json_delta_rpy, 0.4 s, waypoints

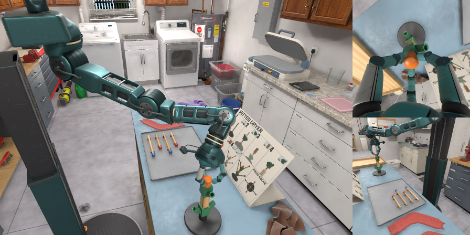R 393 -468 242, 0 0 -100, 96 29 0, 31, tips 0 -24 152, 20 12 153, -21 12 152. Base. Camera 7 -872 834, 45 73 -52, 85 -52 1

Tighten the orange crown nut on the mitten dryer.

{"arm": {"position": {"x": 0.0, "y": 0.0, "z": -2.0}, "rotation": {"roll": 0.1, "pitch": -0.1, "yaw": 0.1}, "grip": 0.25, "thumb": {"thumb_x": 0.0, "thumb_y": -3.0, "thumb_z": 0.0}, "index": {"index_x": 2.4, "index_y": 1.8, "index_z": -0.9}, "middle": {"middle_x": -1.9, "middle_y": 1.0, "middle_z": 0.0}}}
